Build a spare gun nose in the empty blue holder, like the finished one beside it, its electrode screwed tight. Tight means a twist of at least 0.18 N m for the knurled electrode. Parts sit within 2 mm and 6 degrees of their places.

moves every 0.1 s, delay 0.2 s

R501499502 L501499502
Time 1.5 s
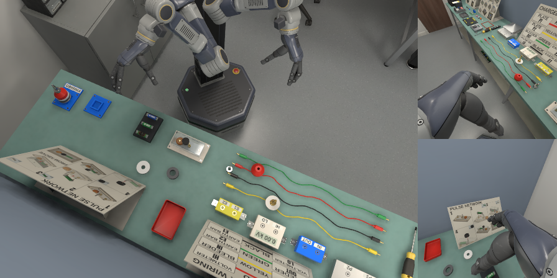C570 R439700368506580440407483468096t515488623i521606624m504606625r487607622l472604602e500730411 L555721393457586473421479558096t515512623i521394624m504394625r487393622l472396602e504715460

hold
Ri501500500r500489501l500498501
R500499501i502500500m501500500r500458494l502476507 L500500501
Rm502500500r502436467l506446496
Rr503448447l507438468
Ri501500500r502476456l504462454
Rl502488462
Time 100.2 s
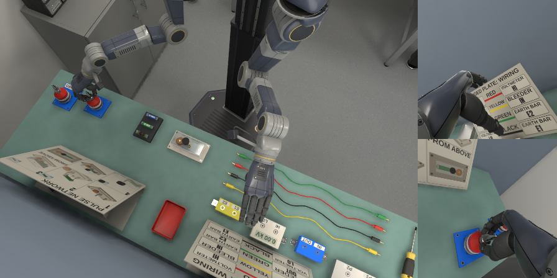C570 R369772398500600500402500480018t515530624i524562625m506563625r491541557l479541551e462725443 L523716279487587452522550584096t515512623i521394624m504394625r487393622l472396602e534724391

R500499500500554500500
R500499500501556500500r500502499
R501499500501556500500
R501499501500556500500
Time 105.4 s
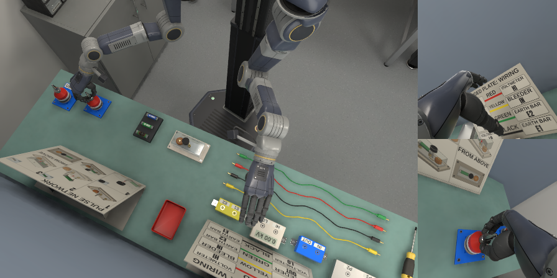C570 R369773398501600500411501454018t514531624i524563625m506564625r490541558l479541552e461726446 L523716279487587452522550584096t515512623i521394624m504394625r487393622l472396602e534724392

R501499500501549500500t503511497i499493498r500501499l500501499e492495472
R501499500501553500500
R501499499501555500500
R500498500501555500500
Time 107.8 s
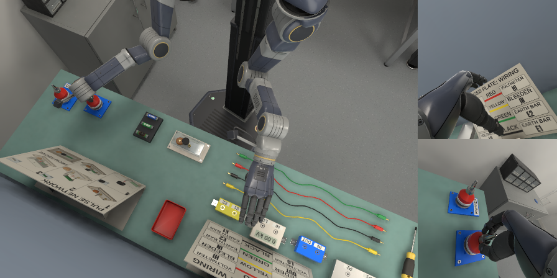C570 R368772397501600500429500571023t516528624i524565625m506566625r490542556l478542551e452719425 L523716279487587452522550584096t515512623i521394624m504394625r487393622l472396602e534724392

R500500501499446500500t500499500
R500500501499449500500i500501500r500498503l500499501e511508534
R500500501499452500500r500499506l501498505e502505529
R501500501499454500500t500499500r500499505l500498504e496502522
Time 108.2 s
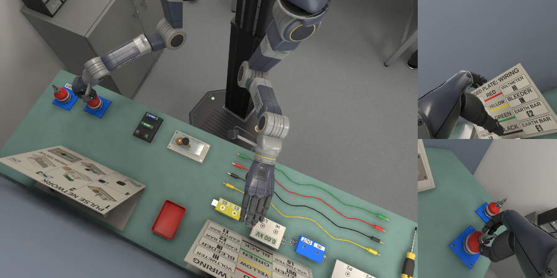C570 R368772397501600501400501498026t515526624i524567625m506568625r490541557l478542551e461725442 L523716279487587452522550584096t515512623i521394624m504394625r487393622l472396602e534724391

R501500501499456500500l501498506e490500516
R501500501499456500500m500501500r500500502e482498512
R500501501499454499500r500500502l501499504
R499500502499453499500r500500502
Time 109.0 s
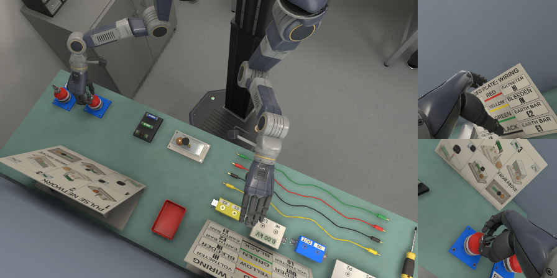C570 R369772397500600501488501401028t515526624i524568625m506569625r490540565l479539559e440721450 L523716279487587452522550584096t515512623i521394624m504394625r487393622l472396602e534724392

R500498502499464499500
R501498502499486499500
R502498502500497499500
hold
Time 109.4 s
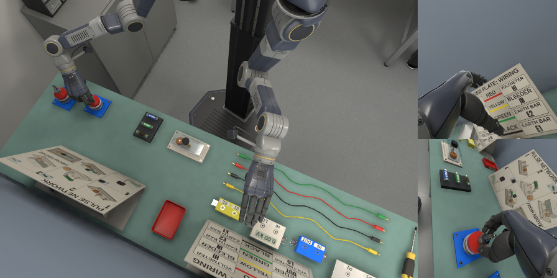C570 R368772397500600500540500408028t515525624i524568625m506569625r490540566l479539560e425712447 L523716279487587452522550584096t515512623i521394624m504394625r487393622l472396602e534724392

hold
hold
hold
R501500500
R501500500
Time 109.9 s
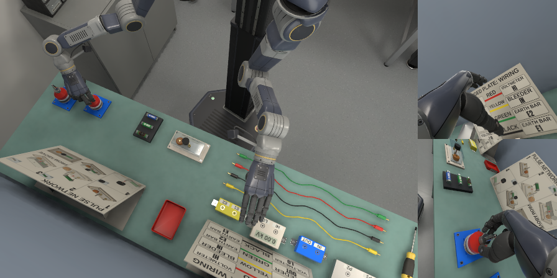C570 R368772398500600500541500409028t515525624i524568625m506569625r490540566l479539560e424711447 L523716280487587452522550584096t515512623i521394624m504394625r487393622l472396602e534724392

R502500500
hold
hold
hold
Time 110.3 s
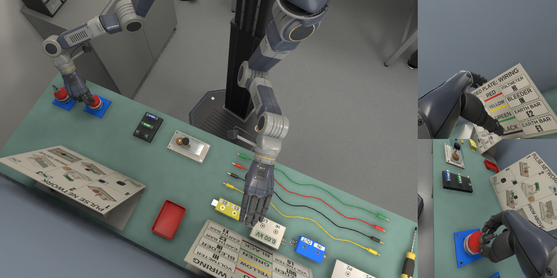C570 R368772397500600500541500409028t515525624i524568625m506569625r490540566l479539560e424711447 L523716280487587452522550584096t515512623i521394624m504394625r487393622l472396602e534724392

R501499500500499500500t500505500i499495500m500496500
R501500500500498500500
Ri500495500
Rt499499500i500496500m500496500
Rt499500500i500499500m501499501
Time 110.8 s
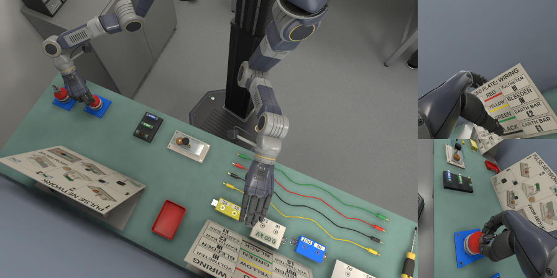C570 R368773397501600500542500409021t516528625i524564625m506565625r490540566l479539560e424711447 L523716280487587452522550584096t515512623i521394624m504394625r487393622l472396602e534724392

R501499500500504500500t500506498i499498499m500499499r500500499
R501499500500523501500t501512497i499496499m500498499r500500497l500500498
R501499501500543501500t502515496i499495498m500496498l501500497
R502499501500553500500t502512497i499494498r500500497
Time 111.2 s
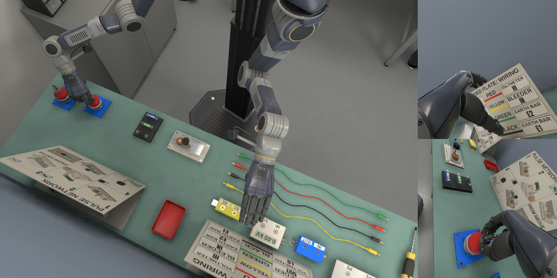C570 R368773397500600500529500404019t514529624i524563625m506564625r490540565l479539559e428714448 L523716279487587452522550584096t515512623i521394624m504394625r487393622l472396602e534724392

R502499501500555500500t503512497i499493498m500495498r500500497l501501497
R501499500500554501500r500500497
R501498499500552501500r500500497l500500498e540511497
R501498499500548501500r500500497l500500498e532506491
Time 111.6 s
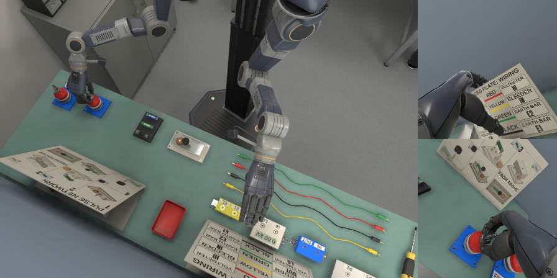C570 R369773398501600500451501413018t514530624i524563625m506563624r490540561l479539555e450724450 L523716280487587452522550584096t515512623i521394624m504394625r487393622l472396602e534724392

R500498500500545501500e523503488
R500498500501545501500r500501498l500501498e514501486
R500498500501546501500e507499481
R500498500500546501500
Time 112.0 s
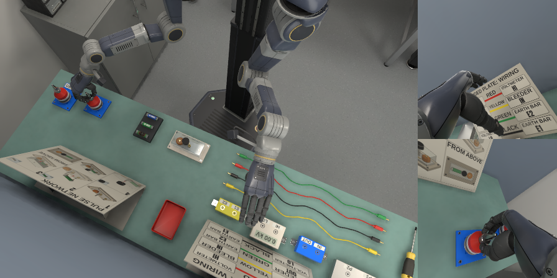C570 R369773398501600500407501465018t515530624i524563625m506563624r491540558l479540553e461726446 L523716279487587452522550584096t515512623i521394624m504394625r487393622l472396602e534724391

R501498499500548500500t503512497i498492498r499501499l500501499
R500498500501552500500
R500498500501554500500
R501498500501555500500m500496499r500501499l500501499
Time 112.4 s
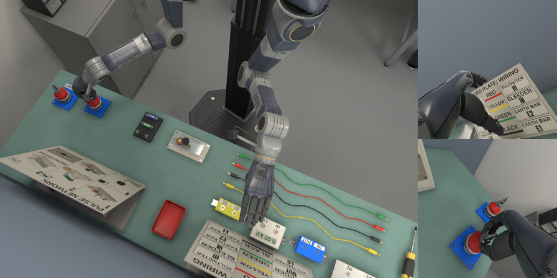C570 R368773398501600499407501536018t515530624i524563626m506563624r490541557l479541552e458723435 L523716279487587452522550584096t515512623i521394624m504394625r487393622l472396602e534724391

R501499500501555500500
R501499500501554500500
R501498500501537499500
R501498500501515499500
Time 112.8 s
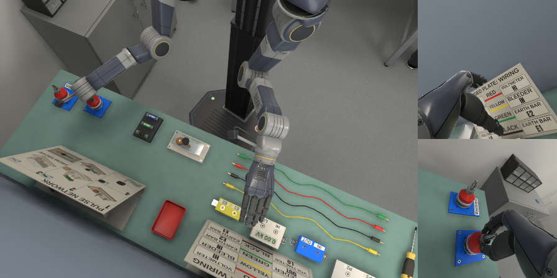C570 R368773398499600499462500593018t515530624i523563626m506563625r490542556l478542551e444712417 L523716279487587452522550584096t515512623i521394624m504394625r487393622l472396602e534724392

Rt503510497i499493498m500497499r500501499
Rt502508498i499494498m500498499
hold
R501498500
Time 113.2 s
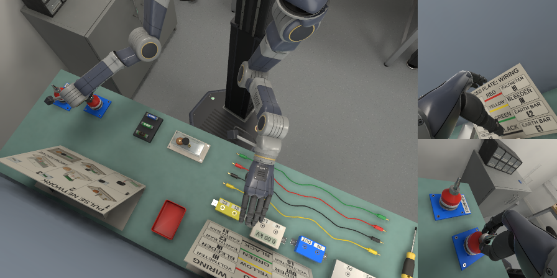C570 R369773398500600500475500597018t516530624i524563626m506563625r490543556l478542551e441709414 L523716280487587452522550584096t515512623i521394624m504394625r487393622l472396602e534724392

Rt501505499i499496499m500499500
R501498500500501500500t500501500i500499500
R501498501499493500500t500499500i500501500m500501500
R500499501499471500500t500498500i500502500m500503500e525520516
R501499501500453500500t500497500i500504500m500504500
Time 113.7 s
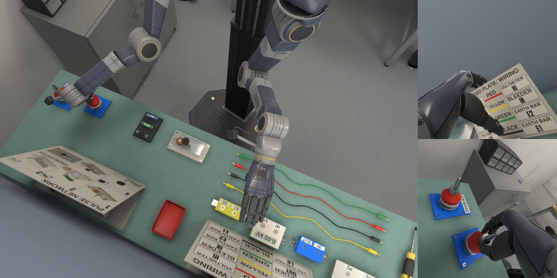C570 R368773397500600500474500597020t515529625i524564626m506563625r490543556l478542551e442710415 L523716279487587452522550584096t515512623i521394624m504394625r487393622l472396602e534724392

R502499501500446500500
R502500501500445500500i500503500r500498502l500499502
R501500501500445500500m500501500r500498504l500498504
R500500501500446500500r500497504l501497504
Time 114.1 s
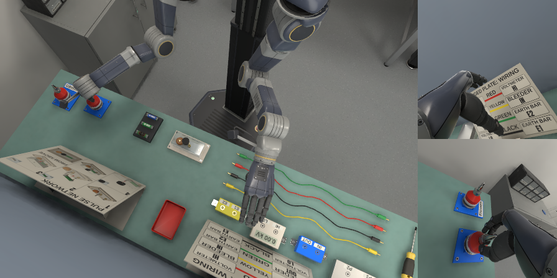C570 R369772397501600500419501558026t515526625i524568626m506567625r490543556l478542551e456722431 L523716279487587452522550584096t515512623i521394624m504394625r487393622l472396602e535724392

R500500501499450500500r500499506l501499505e508508533
R501500500499453500500r500500504e500505528
R501500501499455500500r500499503l500500503e494502521
R501500501499456500500r500500502e488500515
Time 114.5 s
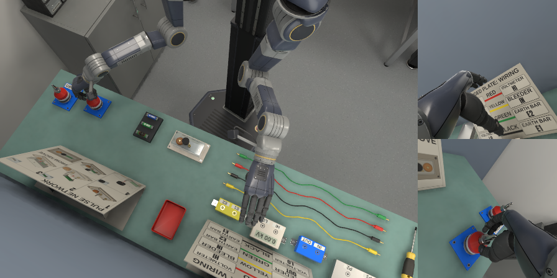C570 R368772397501600501401501484028t515526625i524569626m506568625r490540562l479539556e460726445 L523716279487587452522550584096t515512623i521394624m504394625r487393622l472396602e534724392

R501500501499455500500r500500502l500500502e480498511
R500501501499453499500
R499500502499452499500r500500502
R500500502499449499500
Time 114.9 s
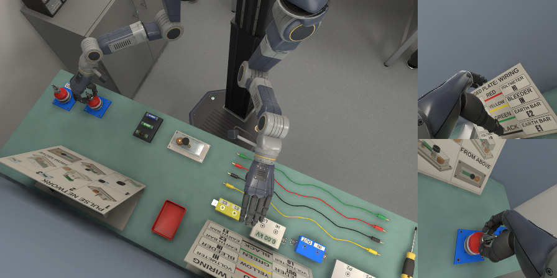C570 R369772397500600501433500425028t515526625i524569626m506568625r490540565l478539559e453725450 L523716279487587452522550584096t515512623i521394624m504394625r487393622l472396602e534724391

R500500502500446499500
R500499501500445499500
R500498502499450499500
R501498502499470498500
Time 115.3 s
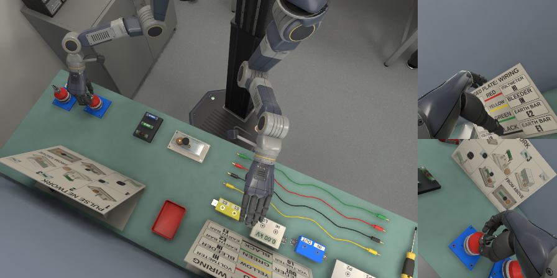C570 R368773397499600501505501400028t515525625i524569626m506568625r490540566l479539559e433717448 L523716280487587452522550584096t515512623i521394624m504394625r487393622l472396602e534724391

R502498502500490499500
hold
hold
hold
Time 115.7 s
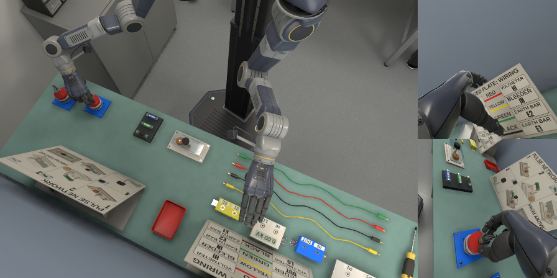C570 R368773397500600500541500409028t515525625i524569626m506568625r490540566l479539559e425712446 L523716279487587452522550584096t515512623i521394624m504394625r487393622l472396602e534724392

Rt500502500i500498500
R500500500500499500500t500506500i500494500m500496501
R500500500500498500500i500494500
Rt500506500i500494500m500495500
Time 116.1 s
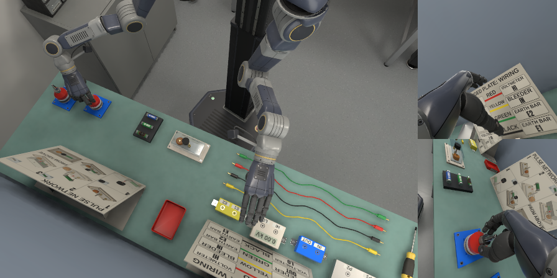C570 R369773398500600500541500409027t515526625i524568626m506568625r490540566l479539559e424712446 L523716280487587452522550584096t515512623i521394624m504394625r487393622l472396602e534724392

Rt500503499i500498499m500499499
Rt500508497i499496498m500497498r500501498l500500499
R502499500500504500500t500512496i499494498m500496498r500500497l501500497
R502499500500523500500t501513496i499494498m500495498
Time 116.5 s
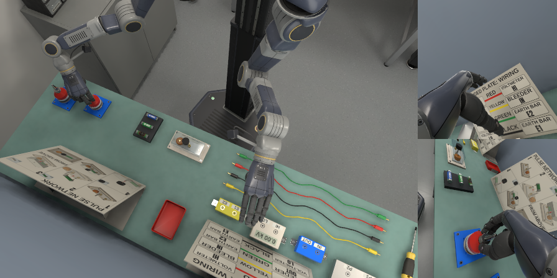C570 R368773398500600500542500409020t516529625i524563625m506564625r490540566l479539559e424711446 L523716280487587452522550584096t515512623i521394624m504394625r487393622l472396602e534724392

R501499500500544500500t501511497r500500497
R502499501500553500500t502509498i499495499m500496499r500500497l500500498
R502499501500555501500t502510498l500500498
R501499500500553501500t503512497i499494498m500495498r500500497l500500498
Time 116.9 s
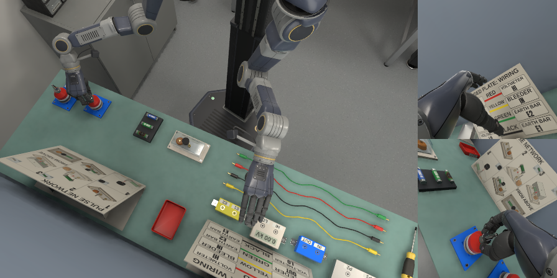C570 R368773398501600500490500401018t514530624i524563625m506564625r490540562l479540556e440720449 L523716280487587452522550584096t515512623i521394624m504394625r487393622l472396602e534724392

R501498499500551500500l500501498
R501498499500548500500r500500497l500501498e531505493
R500499499501546501500r500501498l500501498e524503487
R501499500501545501500l500501498e515501485
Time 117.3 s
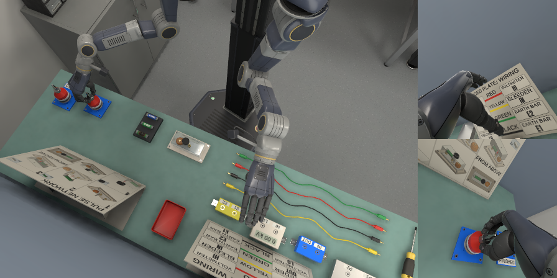C570 R369773398501600500429501430018t515530624i524563625m506564625r491540559l479540554e454725450 L523716279487587452522550584096t515512623i521394624m504394625r487393622l472396602e534724391

R501498500501545501500e508499482
R500498500501546501500r499501499l500501499
R500498499501548500500
R500498499501551500500
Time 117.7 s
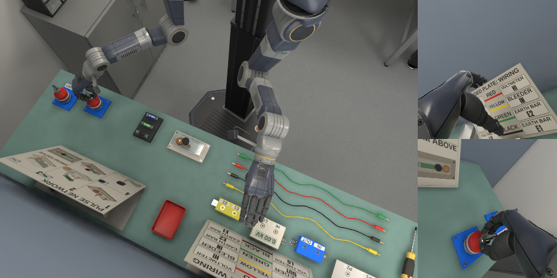C570 R369773398501600500400501498018t515530624i524563625m506564625r490541557l478541552e461725442 L523716279487587452522550584096t515512623i521394624m504394625r487393622l472396602e534724392

R500498500501554500500i498493498r500501499e479484456
R501498500501555500500
R501499499501555500500
R501499500501554500500
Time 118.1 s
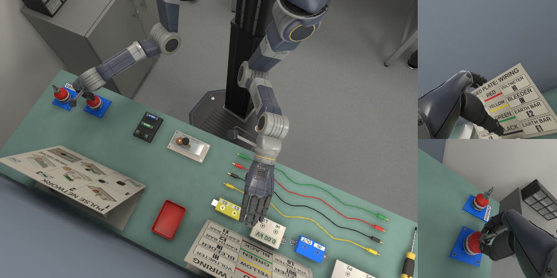C570 R368773398500600499429501570018t515530624i524563625m506563625r490542556l478542551e453719425 L523716279487587452522550584096t515512623i521394624m504394625r487393622l472396602e534724392

R501498500501537500500t504513496r500501499
R501497500501515499500
Rt504511497i499494499m500496499
Rt503508498i499495499m500497500
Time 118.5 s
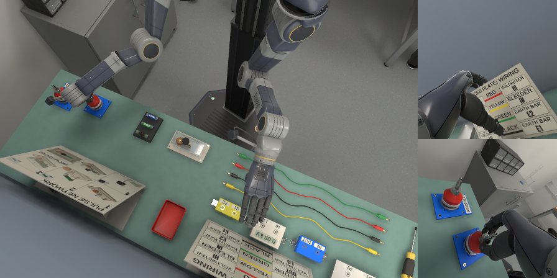C570 R368773397500600500475500597017t516531624i524563625m506563625r490543556l478542551e441709413 L523716279487587452522550584096t515512623i521394624m504394625r487393622l472396602e534724392

Rt502507498m500498499
Rt500503499i499498499m500499499
R501499500t499500500i500500499m500500499
R501499500500483500500t500498500i500502500m500502500
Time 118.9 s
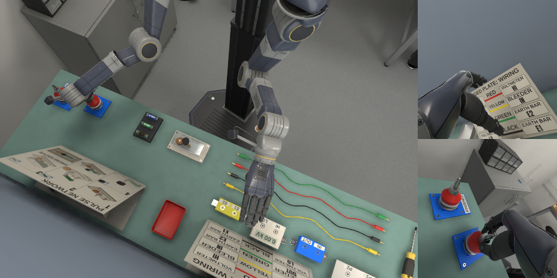C570 R368773397501600500475500597019t516530624i524564626m506564625r490543556l478542551e441708413 L523716279487587452522550584096t515512623i521394624m504394625r487393622l472396602e534724392

R501499501499460500500t500497500i500503500m500503500
R502499501500448500500t500497500i500503500m500503500
R502499501500445500500
R502500501500444500500
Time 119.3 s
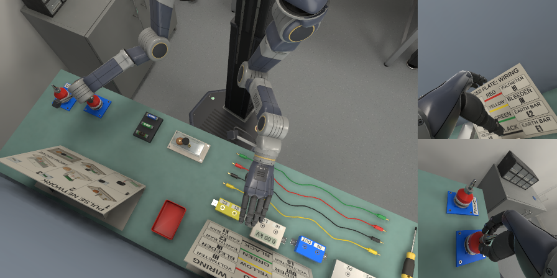C570 R368773397501600500433500574025t516527624i524566625m506567625r490543556l478542551e451718423 L523716279487587452522550584096t515512623i521394624m504394625r487393622l472396602e534724392

R501500501499445500500i500501500r500498504l501498502
R500500501499448500500t499499500r500499504l500499503
R500500500499452500500r500498507l501498506e504505529
R501500500499454500500e496503526
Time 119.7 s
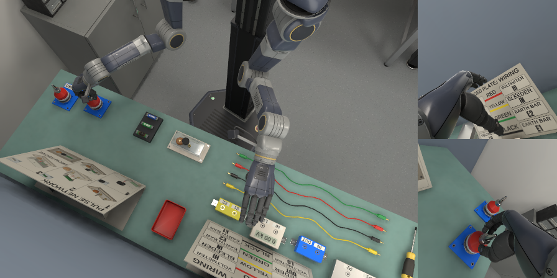C570 R369773397501600501400501502027t516526624i524568625m506568625r490541559l479540553e461725440 L523716280487587452522550584096t515512623i521394624m504394625r487393622l472396602e534724391

R501500501499455500500r500500504l500500503e491501519
R501500501499455500500r500500502l500500502e484499513
R500500502499455500500r500500502l500500502
R500500502499453499500e469493504
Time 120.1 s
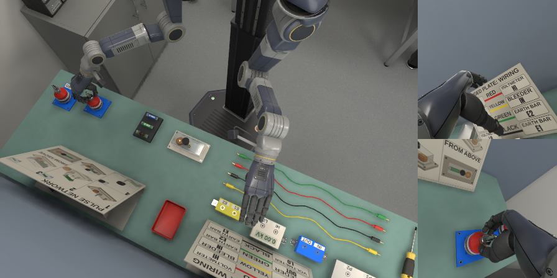C570 R369773397500600501422501438028t515525624i524568625m506568625r490541564l478540558e457726449 L523716279487587452522550584096t515512623i521394624m504394625r487393622l472396602e534724391

R500500501499450499500r500500502
R500500502499447499500
R500500501499446499500
R500499501500445499500
